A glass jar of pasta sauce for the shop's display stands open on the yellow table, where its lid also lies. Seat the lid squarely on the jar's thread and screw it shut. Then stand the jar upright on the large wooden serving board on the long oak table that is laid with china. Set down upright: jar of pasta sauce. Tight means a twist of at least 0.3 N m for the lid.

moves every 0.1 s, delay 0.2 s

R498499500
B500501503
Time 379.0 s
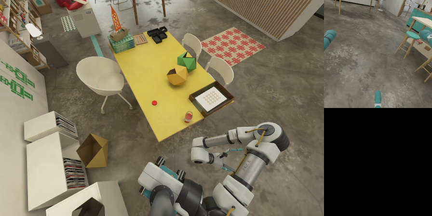C561 R619718267594529483477522405175t500404700i583548700m417548700e609631287 E531561

B501503512
B501505524
B502508535
B502511545
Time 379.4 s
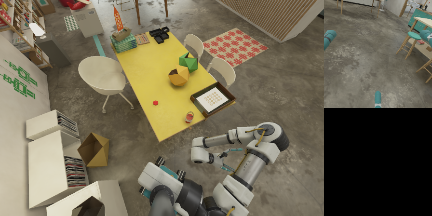C561 R618718267594529483476522405175t500404700i583548700m417548700e609631286 E531561

B503513554
R497498500 B503515562
B503516569
B503517573
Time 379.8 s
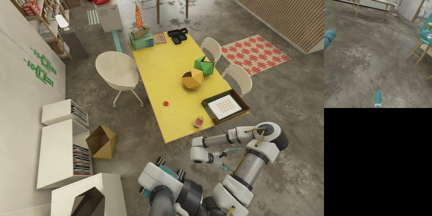C561 R617718267594529483476522405175t500404700i583548700m417548700e609631285 E531561

B503517576
B503517577
B504517575
B504517572
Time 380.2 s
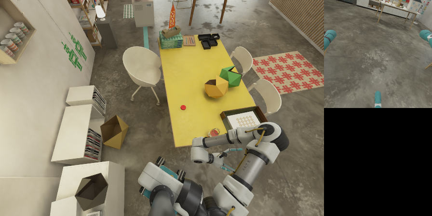C561 R618718267594529483476522405175t500404700i583548700m417548700e610631283 E531561

B503516568
B502514561
B502512552
B502510543
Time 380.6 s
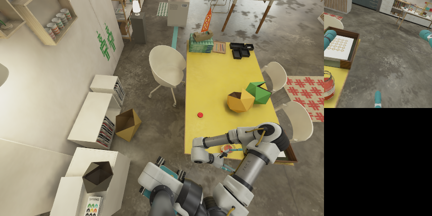C561 R618718266594529483476522405175t500404700i583548700m417548700e611631283 E531561

B502508533
B501505522
B501502510
hold
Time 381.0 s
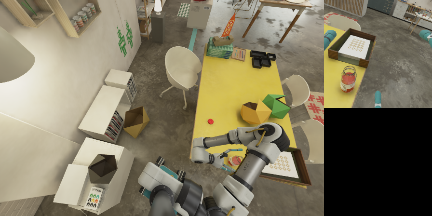C561 R619718266594529483476522405175t500404700i583548700m417548700e611631284 E531561

hold
hold
hold
hold
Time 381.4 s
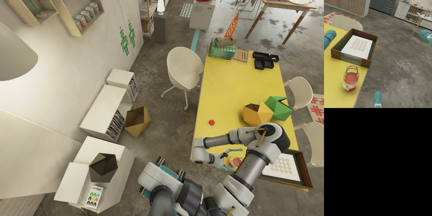C561 R619718266594529483476522405175t500404700i583548700m417548700e610631286 E531561

E495497
E474488
E442473
E410458
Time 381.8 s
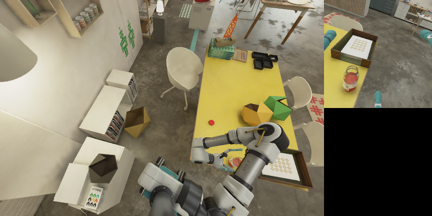C561 R618718268594529484478522405175t500404700i583548700m417548700e609631288 E530561

E390448
E389448
E407456
E440472
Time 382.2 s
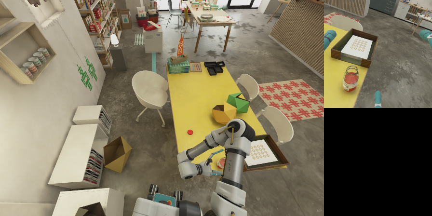C550 R597721307593529521514522403175t500404700i583548700m417548700e581634322 E509551

hold
hold
hold
hold
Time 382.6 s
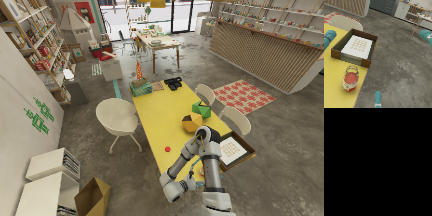C543 R574724329585529544539522411175t500404700i583548700m417548700e554637339 E493544

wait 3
R499501499
R499505499e502505500
R499511499e502511500
R499517498e502517500
R499523498e502523500
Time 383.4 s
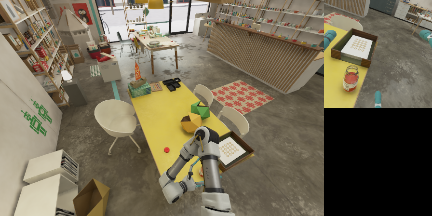C543 R573724329585529545540522411175t500404700i583548700m417548700e553637339 E493543

R499528498e501528501
R499531499e501531502
R499529499e501529501
R499527499e501528501
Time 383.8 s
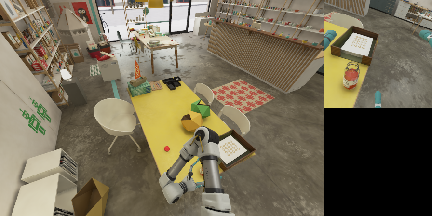C543 R573725329585529545540522411175t500404700i583548700m417548700e553638339 E493543

R499528499e501528502
R499526499e501526502
R499524499e501524502
R499524499e501524502
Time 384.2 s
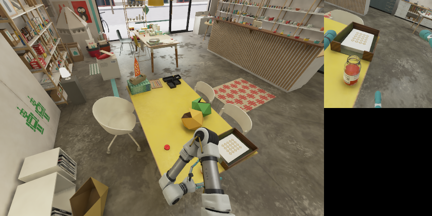C543 R573726328585529545540522411175t500404700i583548700m417548700e553639339 E493543

R499525498e501526503
R499527498e500528503
R499527499e500528504
R499527499e500528504
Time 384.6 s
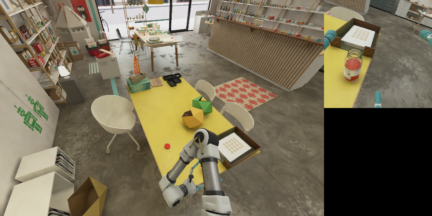C543 R574726325585529545540522411175t500404700i583548700m417548700e553639337 E493543

R499526499e500528504
R499527499e499529505
R499527499e498530506
R499528499e497530507
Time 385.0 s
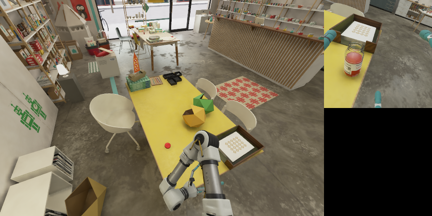C543 R574726321585529545540522411175t500404700i583548700m417548700e552639335 E493543

R499528499e497530508
R499527498e497531508
R499526498e497530508
R500523498e497525508
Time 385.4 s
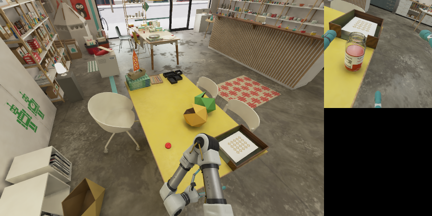C543 R575726315585529545540522411175t500404700i583548700m417548700e551640331 E493543

R500518499e499521507
R499513499e500516506
hold
hold
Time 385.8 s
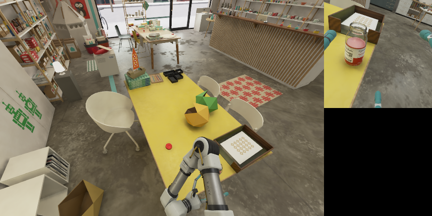C543 R576725307585529545540522411175t500404700i583548700m417548700e551641326 E493543

hold
hold
hold
hold
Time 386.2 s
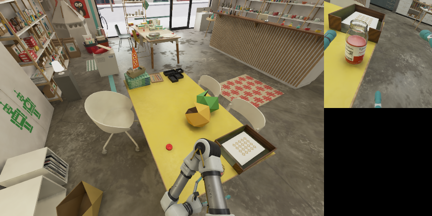C543 R576724304585529545540522411175t500404700i583548700m417548700e551640324 E493543

R498500500499500500500
R493501508492497500500t500501501i498499501m502499501e494479495
R487502519483495499500t500509503i488493504m512493504e495463490
R480502529475491499500t500502500i498499500m502499500e506455486
R476503536470489499500t500505499i497498499m503498499e518455484
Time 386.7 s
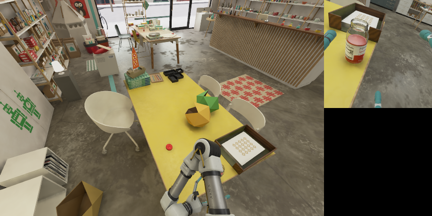C543 R575724305584530545540519411175t500404700i583548700m417548700e550638323 E493543

R474504539468486500500t500505498i499500498m501500498e527461484
R473505541467484500500t500509502i488493503m512493503e529468485
R473505541467482500500t500500499i501500499m499500499e532478487
R473505541468481501500t500502500i499499499m502499499e541493491
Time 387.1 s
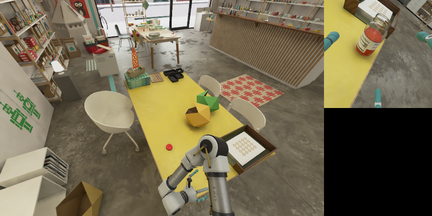C543 R568726316580544542551490414164t500411700i577544700m423544700e553623318 E493543

R474504541469480501500t500507498i497498497m503498497e546505494
R474504541470479502500t500511500i492496499m508496499e547516497
R475505541471477502500t500510500i491495500m509495500e545521498
R475505541472476503500t500508501i489494502m511494502e535523499
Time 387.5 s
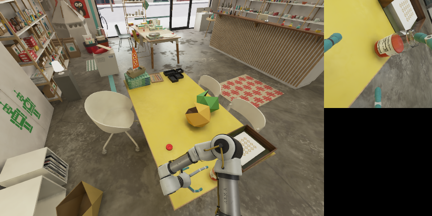C543 R559729331571560537567460437153t500417700i572541700m429541700e566619314 E493543

R475505541473475503500t500501500i499499500m501499500e531525500
R475504541474474503500t500504499i497498499m503498499e521522501
R475505541476473504500
R475505541477472505500t500509500i495497500m505497500
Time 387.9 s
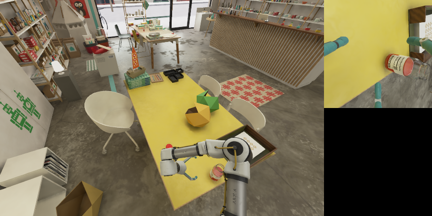C543 R549733345559575530580447473128t500428700i561535701m440535701e578626314 E493543

R475505541478471506500t500506500i495498500m505497500
R475505541479470506500t500508500i493496500m507496500
R475506541480470507500i491495500m509495500
R475506541481469507500t500505500i496497500m505497500
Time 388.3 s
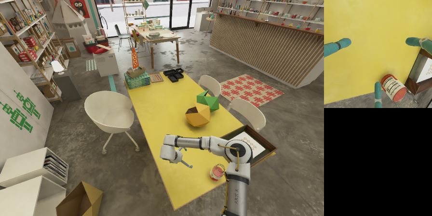C543 R540735359546586523585450516119t500435700i558533700m442533700e581631314 E493543

R475506541483468508500t500505500i496498500m504498500
R475506541484468509500t500510500i490494500m510494500
R475506541485468510500t500502500i498499500m501499500
R475507541487467510500
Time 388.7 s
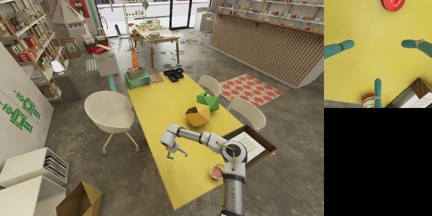C543 R531739373531594515575466556104t500442699i551529699m450529699e579638317 E493543

R475507541488467511500
R476507540490467512500
R478506537492470512500
R482506531494474510500
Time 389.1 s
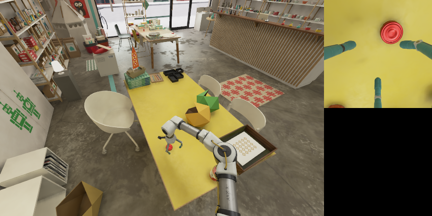C543 R521742387515599507551487585099t500444699i548528699m452528699e572648321 E493543

R488503520497483507500
hold
R497499501501497501500
hold
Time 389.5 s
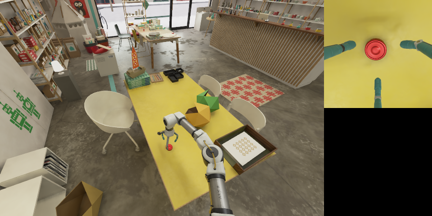C543 R514744398501600499523500597099t500444699i549528699m451528699e562657323 E493543

hold
hold
R500498499
hold
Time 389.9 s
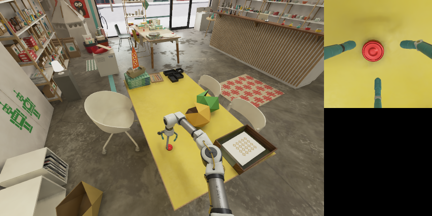C543 R513744399500600500520500598099t500444699i549528699m451528699e561657324 E493543

R499497499
R499496498
hold
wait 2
R502510496t500502500i498499500m502499500
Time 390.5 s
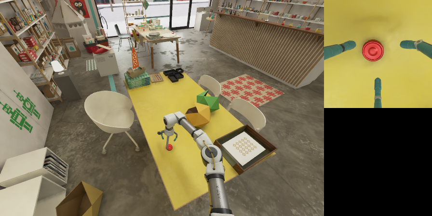C543 R513744399500600500520500598099t500444699i549528699m451528699e562657324 E493543

R505521493t500505500i496498500m505498500
R506530491t500505500
R506530491t500507500i494497500m506497500
R504526493i491495500
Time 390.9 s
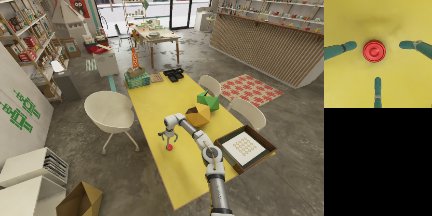C543 R515748398500600500520500598093t500447699i546527699m454527699e563658324 E493543

R502521495t500505500i496497500m504497500
R500513498t500505500i496497500m504497500
R499505499t500505500i498499500m504497500
Ri494497500m505497500
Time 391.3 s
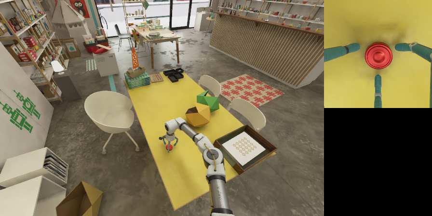C543 R516757396500600500520500598080t500454699i539522699m459524699e565663323 E493543

Rt500512498i483490497m515491497
Rt500504500i497498500m503498500
Rt500507501i497498501m505498501
Rt500507500i490495499m510495499
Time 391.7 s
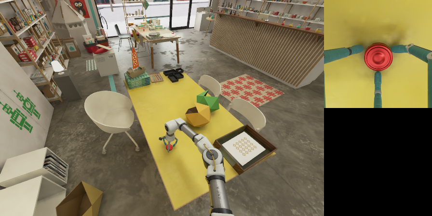C543 R516758396500600500520500598058t500463698i529517698m469517698e565664323 E493543

Rt500523494i469482490m530483491
Rt500537487i453473479m546473480
Rt500539486i451471477m549472478
Rt500537488m549472478
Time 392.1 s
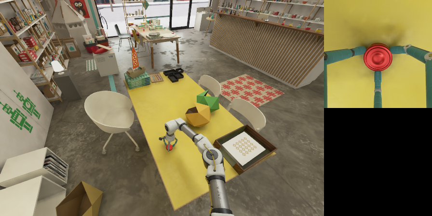C543 R516758396500600500520500598054t500467699i529517699m470517699e565664323 E493543

Rt500535488m550472477
Ri451469476
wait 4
R499499498m550473477
hold
hold
Rt500535489i452469477m550473477
hold
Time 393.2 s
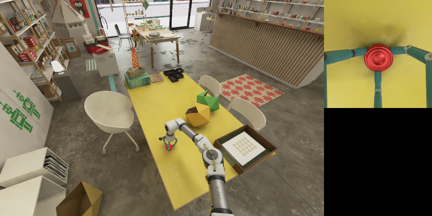C543 R516758396500600500520500598053t500469698i528517699m471517699e565664323 E493543

hold
R501487498
R503473496500499500500e506485499
R512458491e519474496
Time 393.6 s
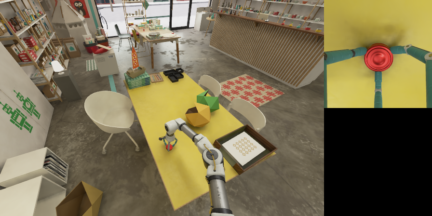C543 R516758396500600500520500598053t500469698i529517699m471517699e565664323 E493543

R521449485500498500500
R530446480500498500500
R534444478499497500500
R535443477
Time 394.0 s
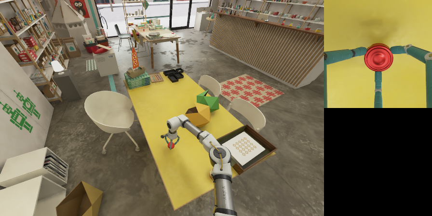C543 R521745393500600501519499598053t500469698i529517699m471517699e571656322 E493543

R536443477499497500500
R537446475
R540450473499497499500t500534489i450470476
R545458471
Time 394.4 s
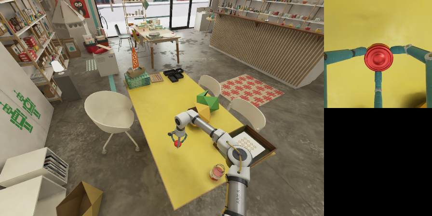C543 R533726385500600501515499599053t500469698i529517699m471517699e586645315 E493543

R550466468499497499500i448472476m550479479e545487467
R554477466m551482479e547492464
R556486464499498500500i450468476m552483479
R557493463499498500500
